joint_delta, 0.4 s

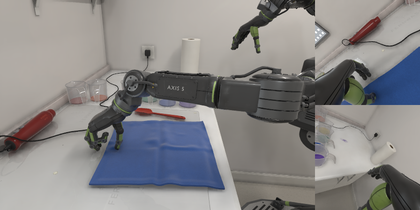R joints 144 9 -93 99 -73 87 -91, 355 61 1135, 0 0 -100, 100 0 0, 96, tips 15 -12 123, 21 106 124, 4 106 125, -13 107 122, -28 104 102. L joints 38 106 -45 77 85 -54 32, 347 736 922, 0 -1 -100, -65 -76 0, 41, tips 15 -19 125, 24 -75 126, 7 -74 125, -10 -40 66, -22 -39 60. Torso joints 308. Camera -162 945 1281, 72 -56 -40, -61 -79 0

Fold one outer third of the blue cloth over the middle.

R500499500499500500500500 L500500500501500499500501t500500500i500500500m500500500r500500500l500500500
